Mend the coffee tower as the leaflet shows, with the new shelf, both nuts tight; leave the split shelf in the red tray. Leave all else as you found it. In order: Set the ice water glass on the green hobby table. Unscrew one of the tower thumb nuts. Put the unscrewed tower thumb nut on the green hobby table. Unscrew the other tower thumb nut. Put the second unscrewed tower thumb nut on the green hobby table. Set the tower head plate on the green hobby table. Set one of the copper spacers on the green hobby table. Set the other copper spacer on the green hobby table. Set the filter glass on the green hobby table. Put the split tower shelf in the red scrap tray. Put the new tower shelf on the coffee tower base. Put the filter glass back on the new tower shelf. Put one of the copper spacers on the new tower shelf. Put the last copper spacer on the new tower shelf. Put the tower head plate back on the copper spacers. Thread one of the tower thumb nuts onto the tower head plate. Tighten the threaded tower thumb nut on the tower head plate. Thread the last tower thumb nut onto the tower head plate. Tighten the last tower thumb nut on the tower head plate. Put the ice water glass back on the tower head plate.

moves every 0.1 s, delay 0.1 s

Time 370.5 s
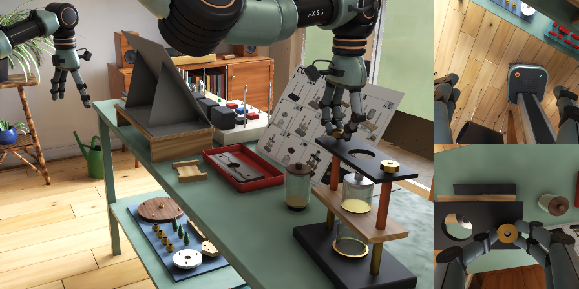C521 R561569453501600499477501597019t500481645i512519646m488516646e494510407 L395584561498600500577502436126t500575645i512426647m488426647e344539502

R496500500500557500500
R496500500500557500500
R496500501500558500500
R496500501500557500500
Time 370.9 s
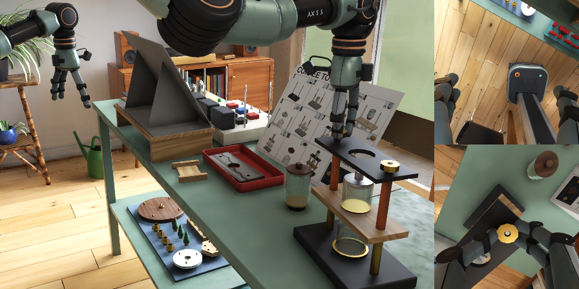C521 R561569452500600498555501584019t500481645i512519646m488516646e494510407 L395584561498600500577501436126t500575645i512426647m488426647e344539502

R496500502501557500500
R497500502501558500500
R497500502501557500500
R497499503500556500500
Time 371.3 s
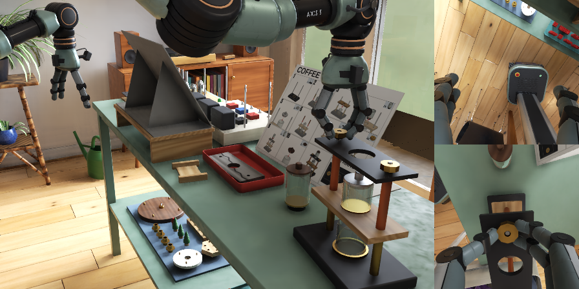C521 R561569451499600499599501516019t500481645i512519646m488516646e494511407 L395584561498600500577502436126t500575645i512426647m488426647e344539502

R498499503500556500500
R498499503501557500500
R499499503501556500500
R499499502500556500500
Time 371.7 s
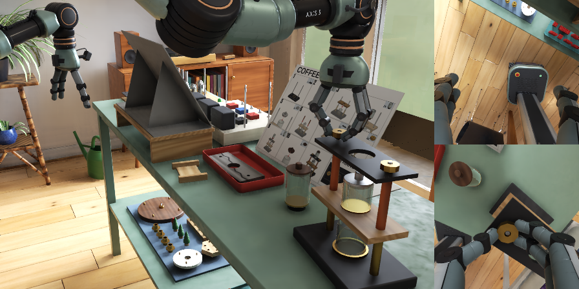C521 R559569451499600500580501440019t500481645i512519646m488516646e494511407 L395584561498600500577502436126t500575645i512426647m488426647e344539502

R499499502500557500500
R500500502500557500500
R500500501501557500500t500517493i500484494m500490496
R500499501501555499500t500519492i500482493m500488495
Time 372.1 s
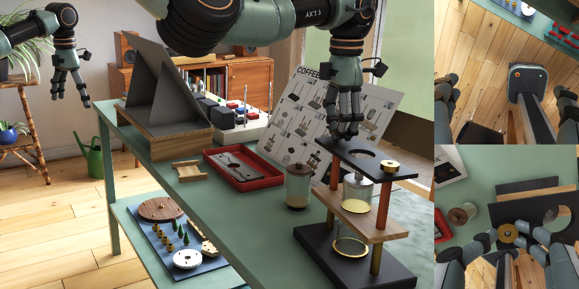C521 R558569452499600501509501400019t500481645i512519646m488516646e494511408 L395584561498600500577501437126t500575645i512426647m488426647e344539502

R500499501500552500500
R500499500500534500500m500488496
R499499500500513500500
R499499500
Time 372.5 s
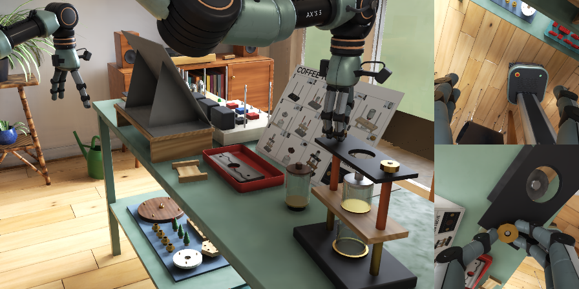C521 R558569453500600502445501417019t500481645i512519646m488516646e494511408 L395584561498600500577501437126t500575645i512426647m488426647e344539502

hold
Rt500512496i500488496m500493498
Rt500504499i500496499m500497499
Rt500499500i500501500m500501500
Rt500498500i500502500m500502500
Rt500497500i500503500m500503500
Rt500496500i500504500m500504500
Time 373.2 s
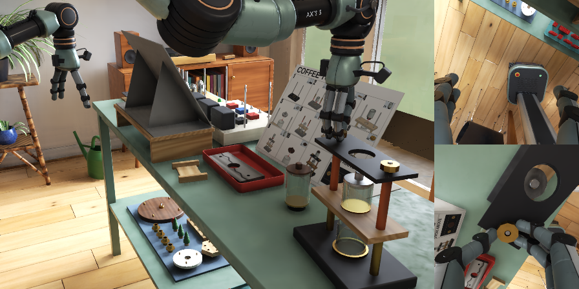C521 R558569453500600502443501418023t500479645i512521647m488518646e494511408 L395584561498600500577501437126t500575645i512426647m488426647e344539502

Rt500492500i500509500m500512500
Ri500506500m500513500
Rm500508500
Rm500502500
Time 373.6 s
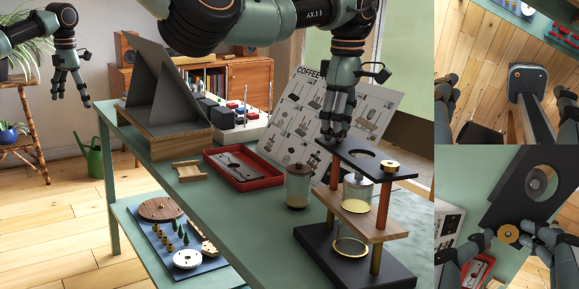C521 R558569453500600502443501418039t500472645i512528647m488527647e494511408 L395584561498600500577502437126t500575645i512426647m488426647e344539502

R498499500500497500500
R498499500500478500500t500499500
R499499500500457500500
R499498500500446500500
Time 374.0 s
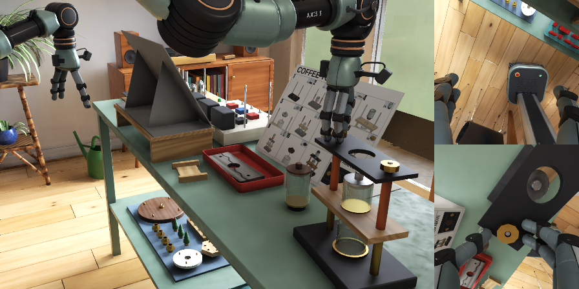C521 R558569453499600501454501411042t500470645i512529647m488530647e494511408 L395584561498600500577501437126t500575645i512426647m488426647e344539502

R498498500500443500500
R498498499501443500500
R498499499501443500500
R499499499500444499500
